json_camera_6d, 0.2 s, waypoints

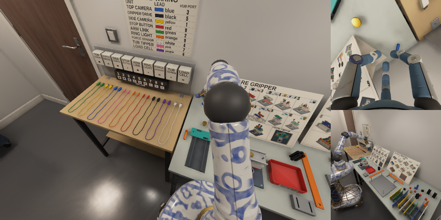R 255 -57 783, 11 47 88, 5 -88 47, 25, tips 0 -20 147, 18 10 147, -18 10 147. Base. Camera 1478, 0 -67 -75
{"arm": {"position": [0.255, -0.057, 0.783], "rotation": [-0.993, 0.006, 0.117, 0.050, -0.883, 0.467], "gripper": 0.025, "thumb": [0.000, -0.020, 0.147], "index": [0.018, 0.010, 0.147], "middle": [-0.018, 0.010, 0.147]}, "base": [0.000, 0.000, 0.000]}

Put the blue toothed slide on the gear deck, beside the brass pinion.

{"arm": {"position": [0.260, -0.079, 0.828], "rotation": [-0.991, -0.011, 0.130, 0.067, -0.897, 0.436], "gripper": 0.025, "thumb": [0.000, -0.021, 0.147], "index": [0.018, 0.010, 0.146], "middle": [-0.018, 0.010, 0.147]}, "base": [0.000, 0.000, 0.000]}
